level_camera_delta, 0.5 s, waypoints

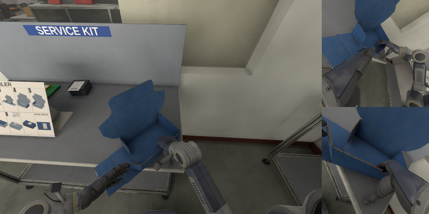R 18 612 292, -1 100 4, -49 -4 87, 96, tips 15 -13 123, 21 105 124, 4 107 125, -13 107 122, -28 103 103. L -131 532 115, 97 19 -15, -7 -37 -93, 29, tips 55 -104 74, 27 -144 97, 4 -153 103, -17 -145 97, -39 -121 87. Base. Camera 1476, 0 70 71, 100 0 0

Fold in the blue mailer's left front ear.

R500510499495500498500t500501500i500500500m500500501l500501499 L524497551500513500501t500500500i500500500m501499498r500500500l499499498 B500500500
